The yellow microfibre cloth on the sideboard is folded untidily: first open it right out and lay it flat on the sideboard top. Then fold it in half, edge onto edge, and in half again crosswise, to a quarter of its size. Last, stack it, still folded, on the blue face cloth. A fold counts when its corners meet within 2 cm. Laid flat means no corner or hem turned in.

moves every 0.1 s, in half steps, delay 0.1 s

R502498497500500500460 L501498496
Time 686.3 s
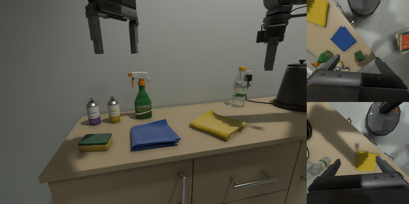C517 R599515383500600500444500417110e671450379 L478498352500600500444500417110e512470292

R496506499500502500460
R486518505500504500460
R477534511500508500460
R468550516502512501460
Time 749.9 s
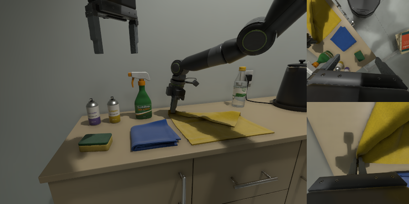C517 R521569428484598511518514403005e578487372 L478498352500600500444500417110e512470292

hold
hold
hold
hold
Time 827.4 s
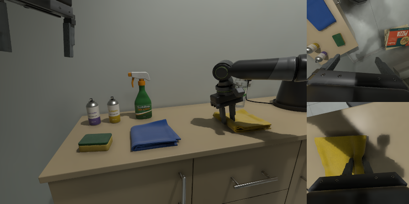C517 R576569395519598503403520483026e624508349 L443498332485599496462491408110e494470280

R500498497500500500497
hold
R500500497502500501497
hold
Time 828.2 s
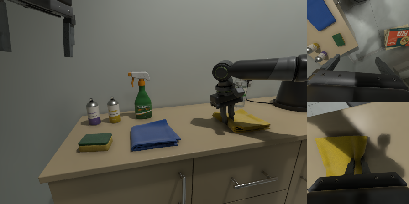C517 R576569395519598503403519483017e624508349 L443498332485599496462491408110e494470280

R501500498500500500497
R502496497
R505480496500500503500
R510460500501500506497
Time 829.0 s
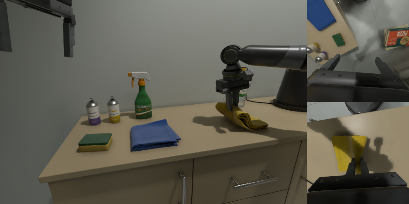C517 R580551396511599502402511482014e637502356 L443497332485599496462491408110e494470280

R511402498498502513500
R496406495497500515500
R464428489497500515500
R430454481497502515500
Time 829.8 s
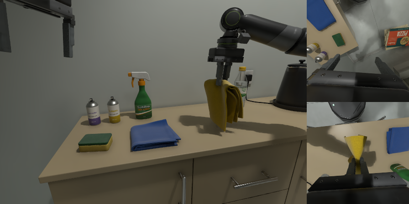C517 R557529390490600499402490484013e626501363 L443498332485599496462491408110e494470280

R407496475499500512500
R407498475498500513500
R406498473498500513500
R407496475499500512500
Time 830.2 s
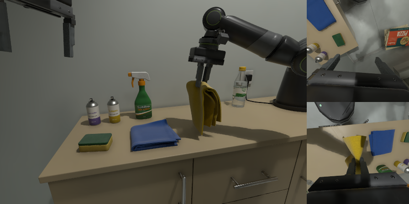C517 R537529384482598497403481484013e606505356 L443498332485599496462491408110e494470280

R410496474499500512500
R418496477499502512500
R437496481499502509500
R459496485500500507500
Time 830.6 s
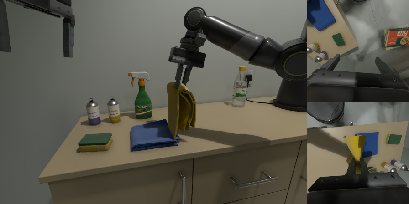C517 R519529380475597496404475485013e592506350 L443498332485599496462491408110e494470280

R479498492
R495498496
hold
hold
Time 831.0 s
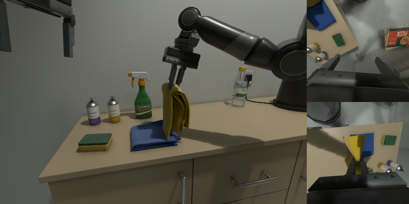C517 R516529379473596496405473485013e590505349 L443498332485599496462491408110e494470280

hold
hold
hold
hold
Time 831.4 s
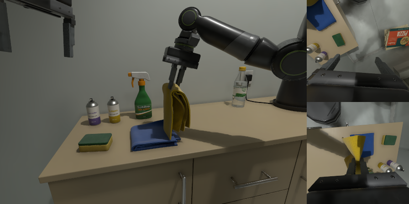C517 R516529379473596496405473485013e590506349 L443498332485599496462491408110e494470280

hold
hold
hold
hold
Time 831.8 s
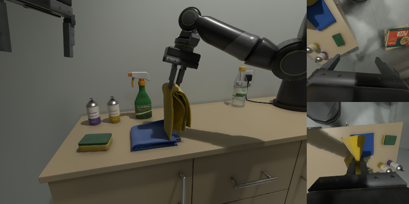C517 R516529379473596496405473485013e590506349 L443498332485599496462491408110e494470280

hold
hold
hold
hold
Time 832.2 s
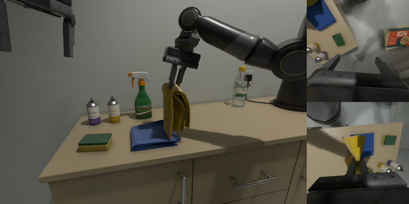C517 R516529379473596496405473485013e590506349 L443498332485599496462491408110e494470280

hold
hold
hold
hold
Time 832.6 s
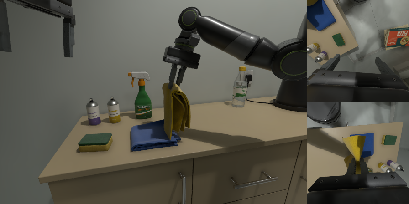C517 R516529379473596496405473485013e590506349 L443498332485599496462491408110e494470280

hold
hold
hold
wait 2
R517502500501500498500
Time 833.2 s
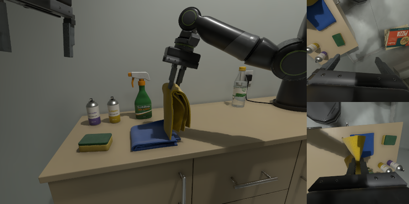C517 R516529379473596496405473485013e590506349 L443498332485599496462491408110e494470280

R536506504501500496500
R548516505501500496500
R542524503502500494500
R508526499500500493500
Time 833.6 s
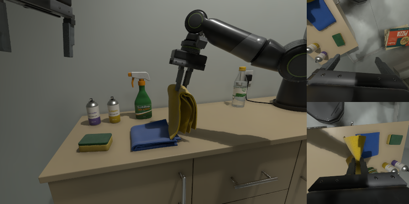C517 R525532381477597497404477485013e597507349 L443497332485599496462491408110e494470280

R469524492500500493500
R445518487500500493500
R439512485502500494500
R442514488502500494500
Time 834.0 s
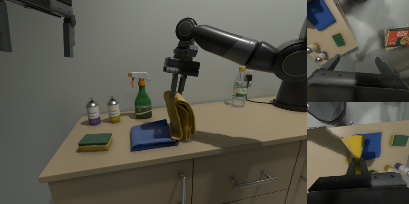C517 R515537379482598497403482485013e586505346 L443498332485599496462491408110e494470280

R449518488502500494500
R460520491502500494500
R473518493
R486510495
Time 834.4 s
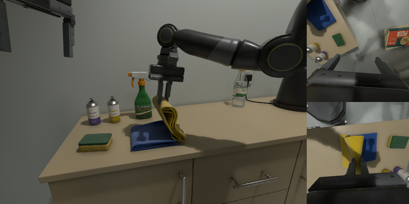C517 R505542377486599497402486484013e576502344 L443498332485599496462491408110e494470280

hold
hold
hold
R513480499503500502500
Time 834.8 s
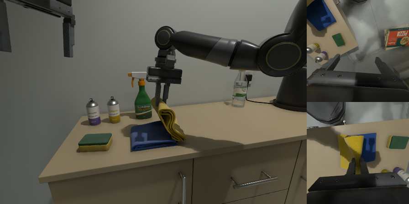C517 R505542377486599498402486484013e576502344 L443498332485599496462491408110e494470280

R526462502505500504500
R539442504507500508500
R550430507507500510500
R556440508507502510500
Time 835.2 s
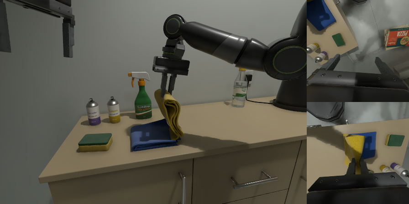C517 R512531378480598502403481484013e583505344 L443498332485599496462491408110e494470280

R560458509507502510500
R563480509506500509500
R565496510506500509500
R556502508505500506500
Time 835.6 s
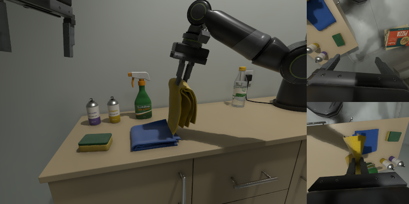C517 R526526381473596508405474483013e598508347 L443498332485599496462491408110e494470280

R544502505504500505500
R522500501
R507498498
hold
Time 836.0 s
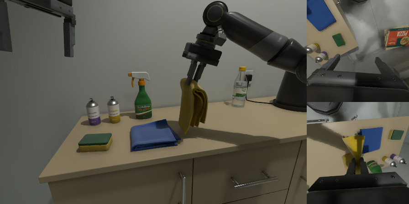C517 R532526382471595509405472483013e605509348 L443497332485599496462491408110e494470280

hold
hold
hold
L502498497
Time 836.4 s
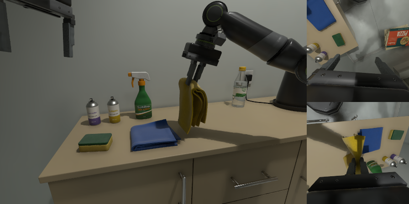C517 R532526382471595509405473483013e605509348 L443498332485599496462491408110e494470280

hold
hold
hold
hold
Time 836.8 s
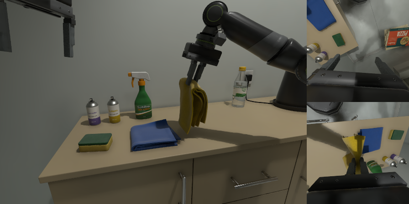C517 R532526382471595509405473483013e605509348 L443498332485599496462491408110e494470280

hold
hold
hold
hold
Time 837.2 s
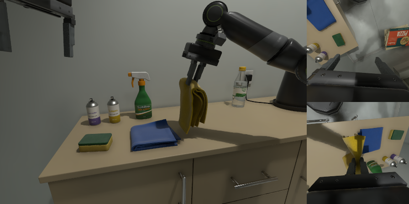C517 R532526382471595509405473483013e605509348 L443497332485599496462491408110e494470280

hold
hold
hold
hold
R517504500497500498500
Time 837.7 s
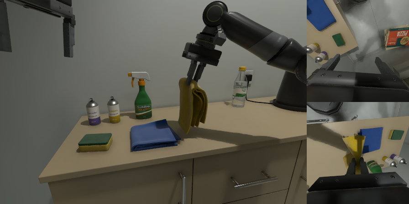C517 R532526382471595509405473483013e605509348 L443498332485599496462491408110e494470280

R535510503492498497500
R536514504490498497500
R528518503488498496500
R502520497490498497500
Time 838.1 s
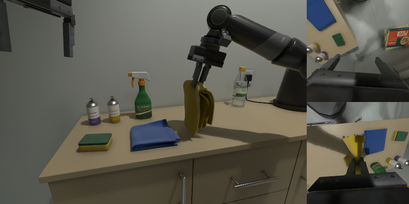C517 R539530383474597502405474484013e613507353 L443497332485599496462491408110e494470280

R473518493
R457514488497500498500
R452510487497500498500
R454508489498500499500
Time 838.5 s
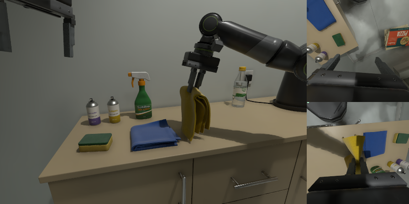C517 R530534382475597498404475484013e604508350 L443498332485599496462491408110e494470280

R455508490498500499500
R455508490498500499500
R454508489500500497500
R449508488501500496500
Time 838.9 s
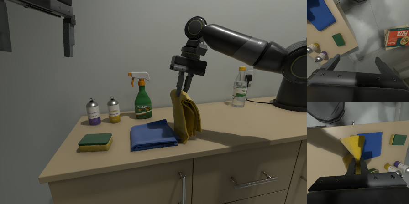C517 R520536380477597496404477485013e593507347 L443497332485599496462491408110e494470280

R449508488501500496500
R451512489502500494500
R454516489503500492500
R460518491501500491500
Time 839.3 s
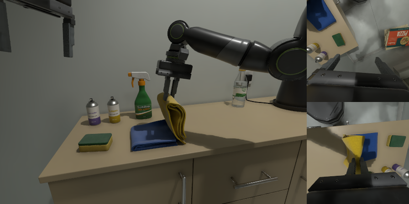C517 R509539378482598497403482484012e581504344 L443498332485599496462491408110e494470280

R470518493501500491500
R485510494
R498502496501500498500
hold
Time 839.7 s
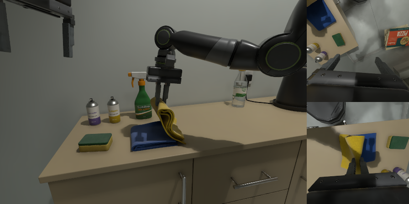C517 R505542377487599498402486484012e576502344 L443498332485599496462491408110e494470280

hold
hold
hold
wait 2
R486502495502500497500
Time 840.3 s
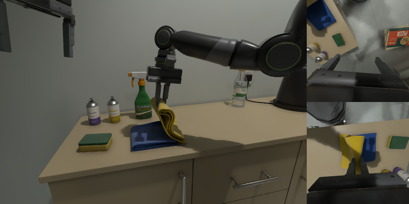C517 R505542377486599498402486484012e576502344 L443498332485599496462491408110e494470280

R470506493505500496500
R457512491508500496500
R454520489509502494500
R457530488509502494500
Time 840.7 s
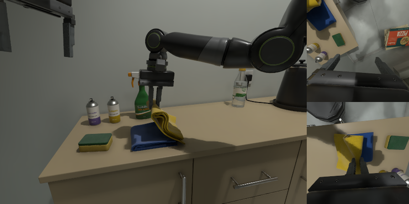C517 R496546376490599503402491484012e567499341 L443498332485599496462491408110e494470280

R463536490509500494500
R470538493509500494500
R478536494508500496500
R484536495508500496500
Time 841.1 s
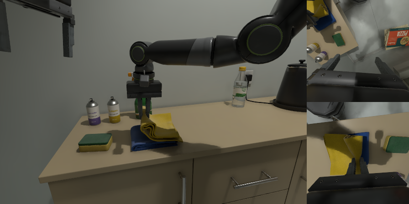C517 R488555374495599509401496484012e559494340 L443498332485599496462491408110e494470280

R486536495506500495500
R489530495505500496500
R494524495504500498500
R498512496503500500500
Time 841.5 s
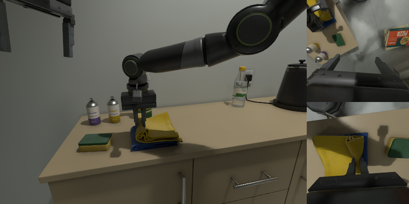C517 R486562374498599513401500484012e553489340 L443498332485599496462491408110e494470280

hold
R504498498
hold
hold
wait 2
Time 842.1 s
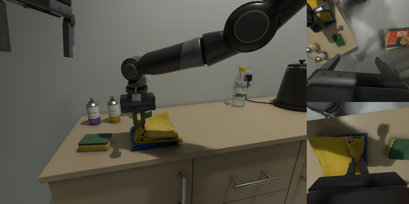C517 R485563374498599514401500484012e553489340 L443498332485599496462491408110e494470280

R506496499
hold
hold
hold
R504504498
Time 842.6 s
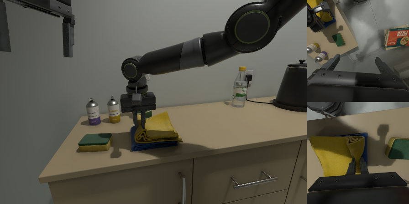C517 R485563374498599514401500484012e553489340 L443498332485599496462491408110e494470280

R504508498
R504506498
hold
R504498498
